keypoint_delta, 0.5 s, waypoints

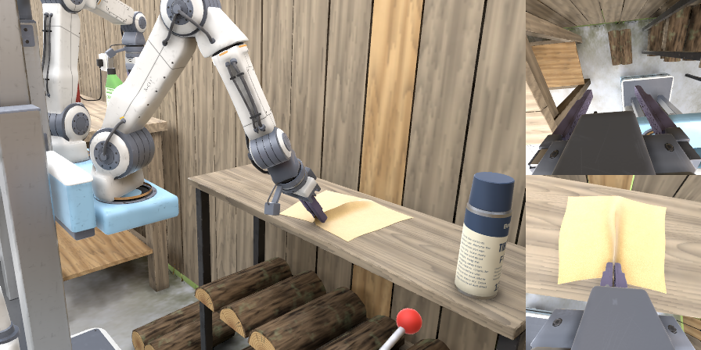R 132 405 975, 47 76 45, 69 0 -72, 3. L -409 237 1560, 0 100 0, 64 0 -77, 80. Camera 421, 0 30 95, 100 -1 0

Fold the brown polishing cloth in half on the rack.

R533409532458535469465535462 L500500500
